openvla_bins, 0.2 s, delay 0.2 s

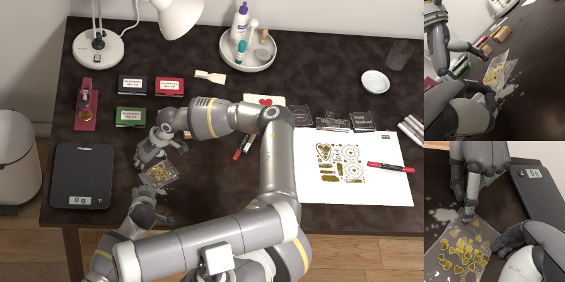R -172 66 1849, 12 37 92, -87 49 -9, 55, tips 12 5 105, 17 73 105, 3 73 105, -11 74 102, -23 75 92. L -184 180 1801, -11 40 91, -4 91 -40, 0, tips 27 -66 79, 24 -92 101, 4 -34 54, -8 -32 50, -18 -32 46. Camera 2360, 12 -56 -82

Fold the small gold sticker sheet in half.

128 129 129 124 121 132 181 128 128 128 128 128 128 128 128 128 128 128 128 128 128 128 128 128 128 128 128 128 0 128 128 128 128 129 129 128 128 128 128 128 128 128 128 128
